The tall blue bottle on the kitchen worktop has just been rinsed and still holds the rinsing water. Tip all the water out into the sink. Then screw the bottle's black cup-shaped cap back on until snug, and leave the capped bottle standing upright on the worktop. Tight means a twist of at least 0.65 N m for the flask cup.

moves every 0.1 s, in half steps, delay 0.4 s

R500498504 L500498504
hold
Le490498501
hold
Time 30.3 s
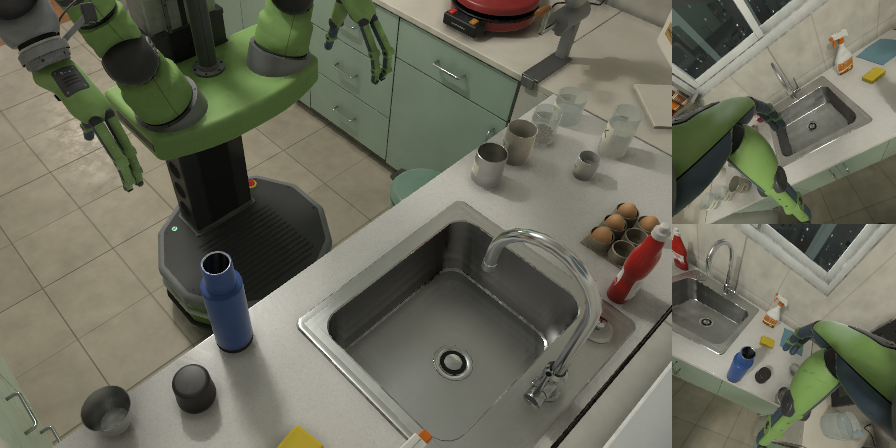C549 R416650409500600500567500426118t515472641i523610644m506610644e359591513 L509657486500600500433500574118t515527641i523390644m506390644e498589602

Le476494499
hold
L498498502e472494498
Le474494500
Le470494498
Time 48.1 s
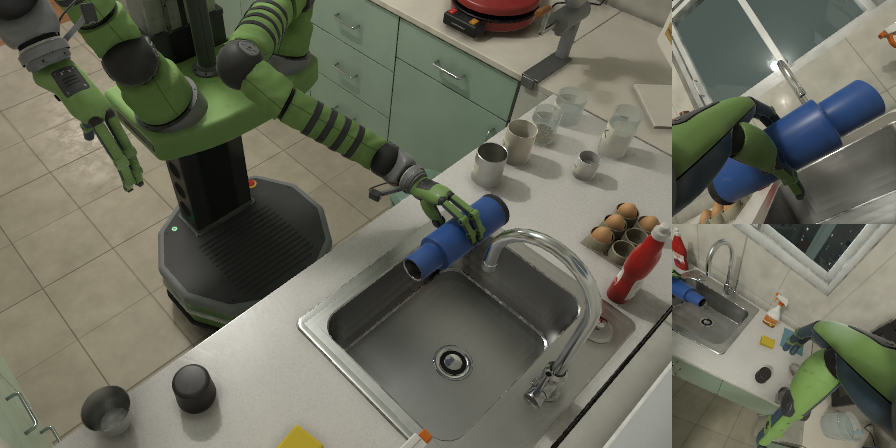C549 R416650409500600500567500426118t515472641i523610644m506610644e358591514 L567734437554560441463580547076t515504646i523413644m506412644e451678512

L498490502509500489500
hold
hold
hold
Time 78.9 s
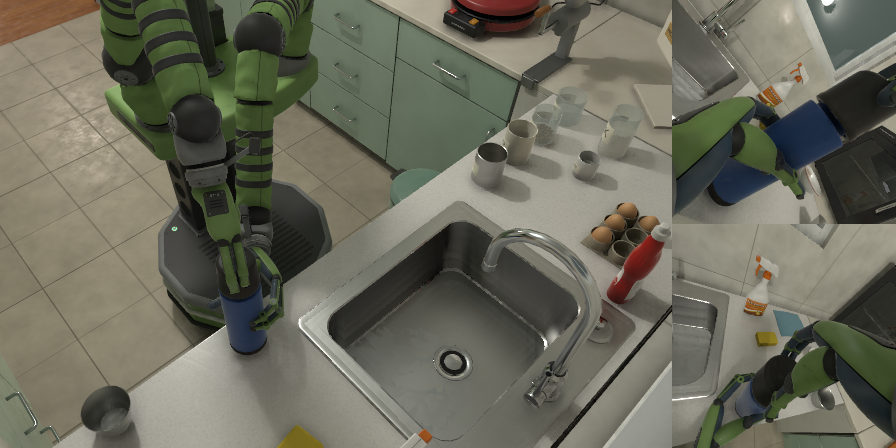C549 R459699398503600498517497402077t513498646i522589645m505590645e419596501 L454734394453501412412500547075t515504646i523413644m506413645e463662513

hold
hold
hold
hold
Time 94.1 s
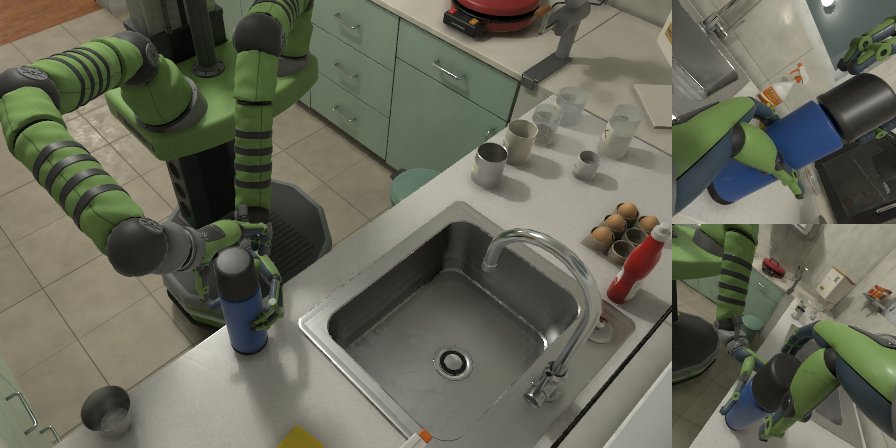C549 R457703395510599511567485572108t515480643i523602644m506603644e376645440 L454734394454501411411500546075t514503646i523413645m506412645e462662513

Rt500503499i500494500m500495500
Rt500505499i500494500m500495500
Rt500502499i500495500m500495500
Rt500502500i500495500m500495500
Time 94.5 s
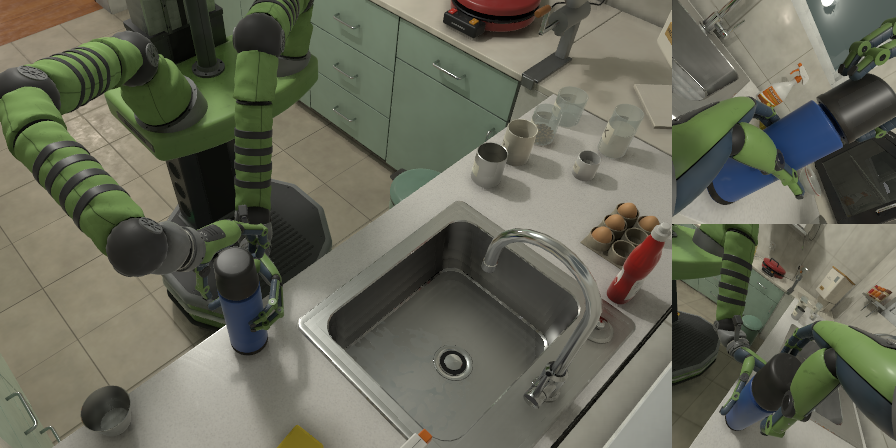C549 R457703395510599511567485572094t515486644i523594644m506596644e376645440 L454734394454501411411500546075t514503646i523413645m506412645e462662513

Ri500495500m500495500
Rt500505499i499500500m500495500
Rt500506503i499495500m500498500
Rt500520506i499485498m500493498
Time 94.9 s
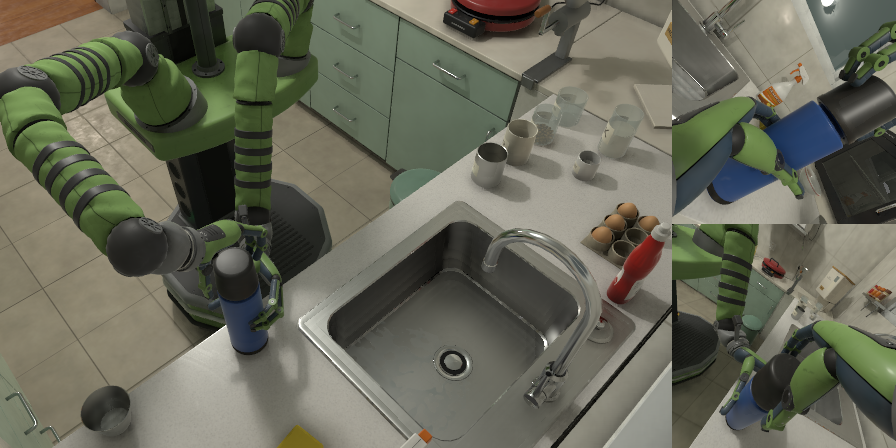C549 R457703395510599511567485572087t515487644i523588644m506590644e376645440 L454734394454501411411500546075t514503646i523413645m506412645e462662513

Rt501533507i498475497m500488498
Rt501536505i498473495m500486497
Ri498472495m500485497
Rt501530503m500484497
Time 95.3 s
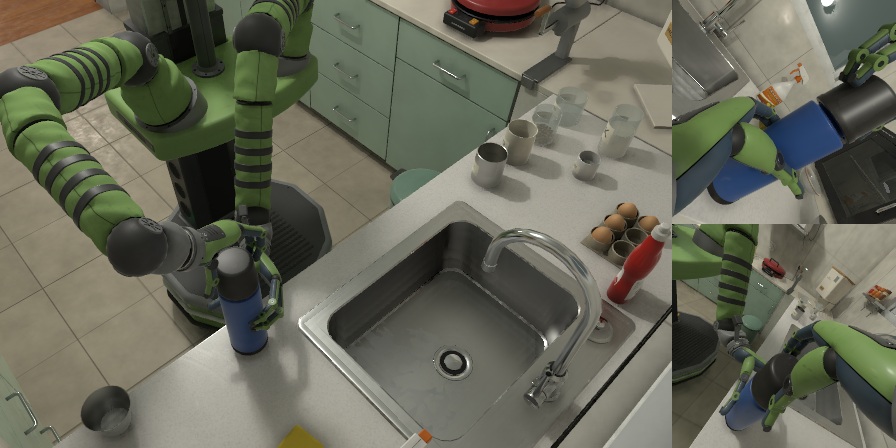C549 R457703395510599511567485572082t515491645i523587644m506589644e376645440 L454734394453501411411500547075t514503646i523413645m506412645e462662513

hold
Rt501528502
Lt503474503
hold
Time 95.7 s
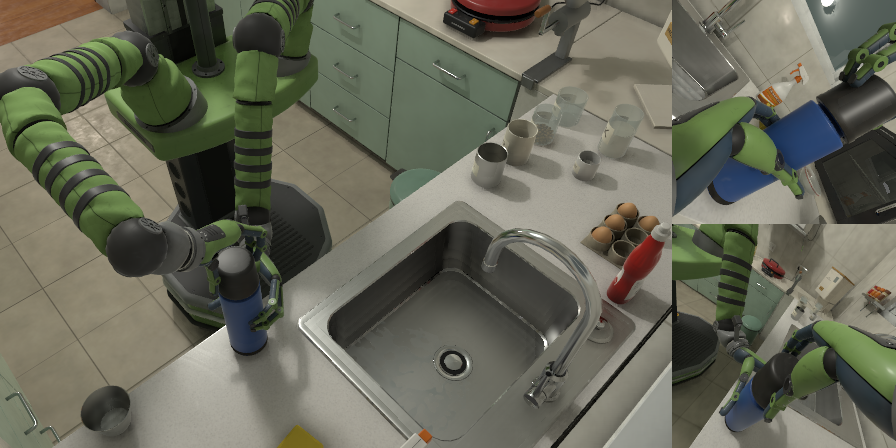C549 R457703395510599511567485572075t515498647i523587644m506588644e376645440 L454734394454501411411500546075t514503646i523413645m506412645e462662513

R500498504498508502500
R498498504498524502500
R496498506498540502500
R496500506498550500500
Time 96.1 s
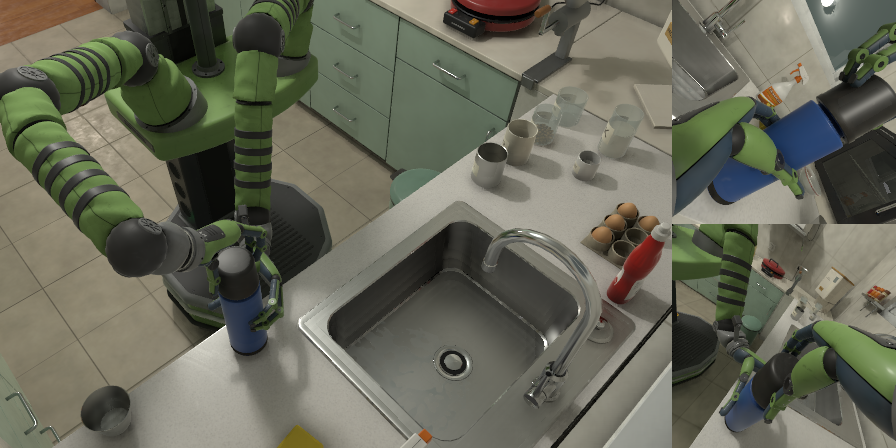C549 R457703395511599511567485572077t514496646i524587644m506589644e376645440 L454734394454501411411500546075t514503646i523413645m506412645e462662513

R496500508498554500500
R496498508500554500500
R497500510500554502500t503529504m500485497
R497500510500554502500
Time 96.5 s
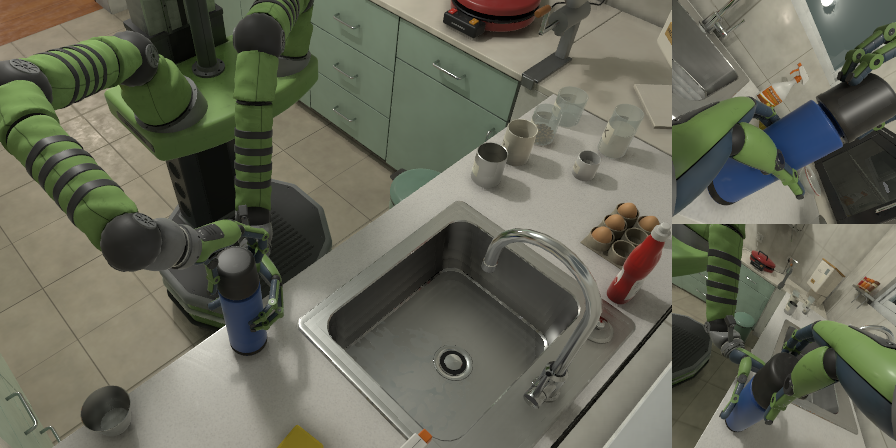C549 R457703396512599509578485560078t513496646i524587644m506589644e371641442 L454734394453501412412500547076t515503646i523413645m506412645e462662513

R499500510498546500500
R498500506498530500500
R498500504498516500500
hold
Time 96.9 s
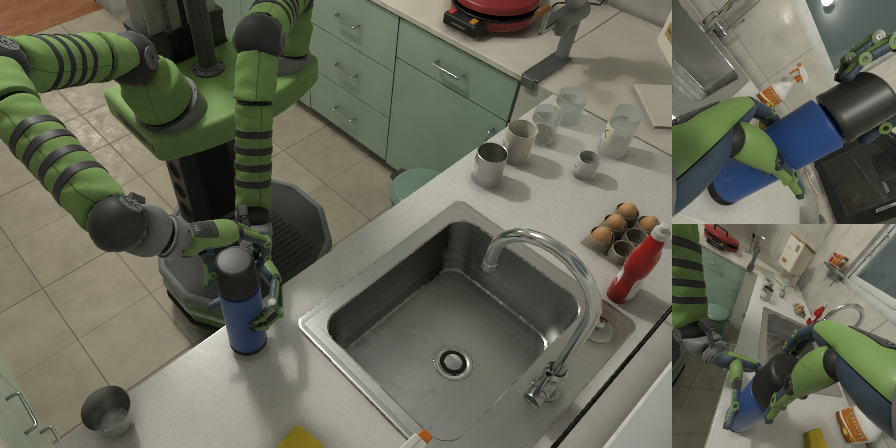C549 R457703396514599506592485535076t514498647i524587644m506589644e364633448 L454734394453501412412500547076t515503646i523413645m506412645e462663513

hold
hold
R500500506500516502500
R500500508500532502500
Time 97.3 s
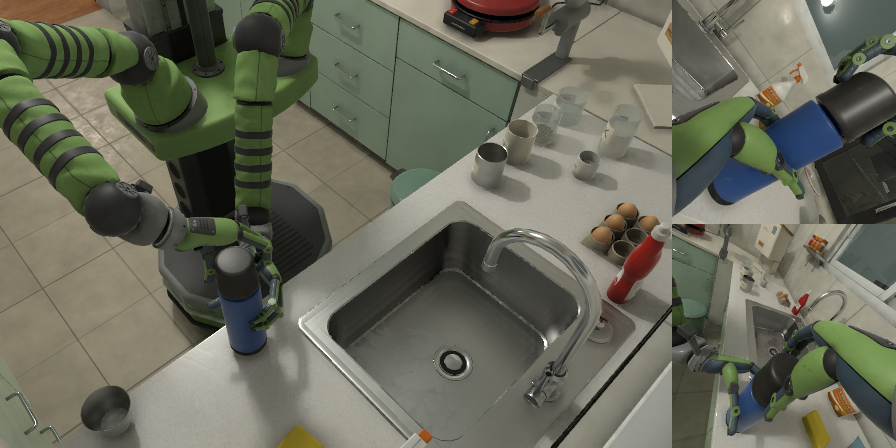C549 R457703396515599504596485523075t514498647i524587644m506589644e361629452 L454734394453501412412500547076t515503646i523413645m506412645e462663513

R501500510500548502500
R499500510500554502500t504526502i497471495m500484497
R499500510498554502500
R499500510498554502500
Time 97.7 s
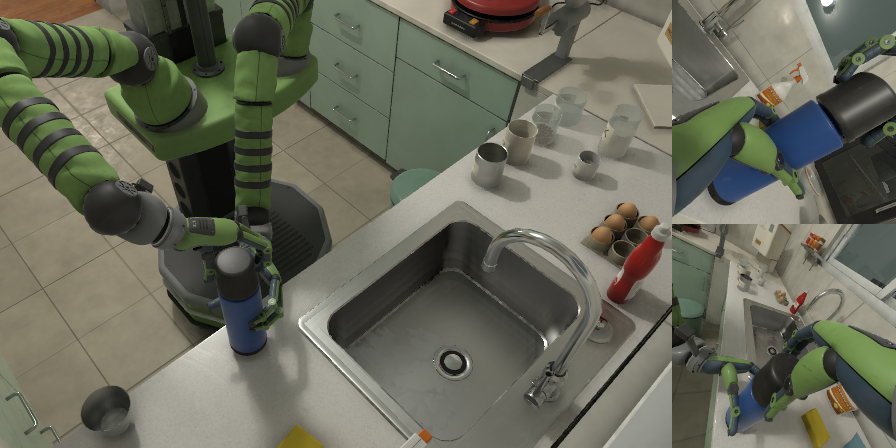C549 R457703397515599503597485517075t514498647i524587644m506589644e361627453 L454734394453501412412500547076t515503646i523413645m506412645e462663513

R501500510500554502500t502526503m500485498
R501500510500552502500
R500500508500540502500
hold
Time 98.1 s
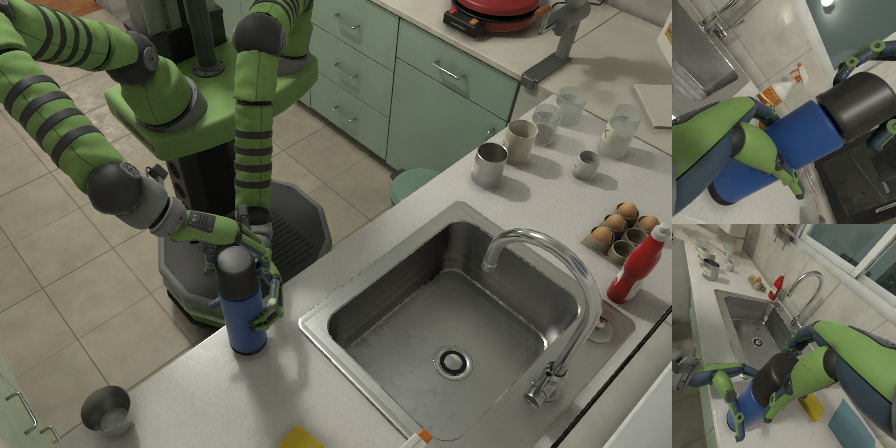C549 R457703397515599499598485488077t515496646i523588644m506589644e360619461 L454734394453501412412500547076t515503646i523413645m506412645e462663513

hold
hold
hold
hold
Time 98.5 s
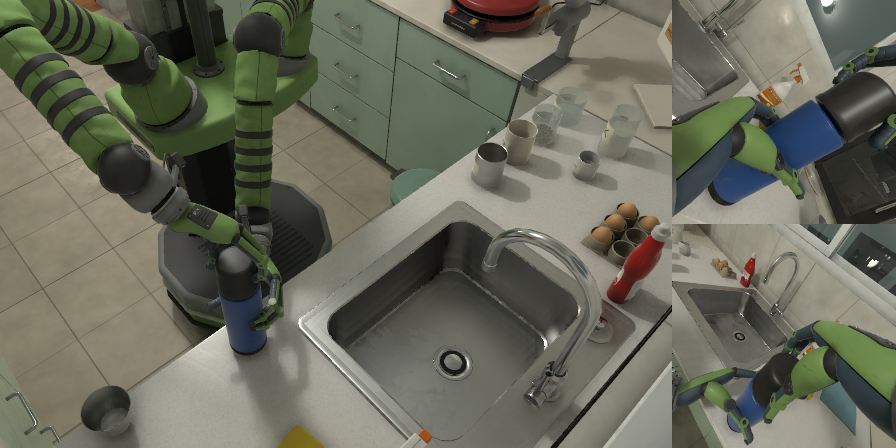C549 R457703398514599495593485466077t514496647i523587644m506589644e363612467 L454734394453501412412500547076t515503646i523413645m506412645e463663513

R500500506500518502500
R500500508500534502500
R503500512500546502500
R503500512500548502500t505525503e555454545
